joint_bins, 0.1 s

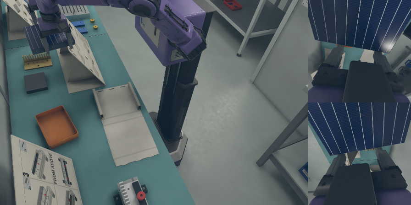R joints 142 20 39 82 -11 -94 -30, 547 -167 1196, -1 -3 -100, 100 4 -1, 79. L joints 139 -1 41 71 1 -94 -19, 539 28 1196, -1 4 -100, -100 -4 1, 79. Torso joints 834. Base. Camera 611 889 1820, -35 -56 -75, -89 44 10

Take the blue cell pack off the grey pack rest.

128 128 128 128 128 128 128 214 128 128 128 129 128 128 128 214 128 124 128 129
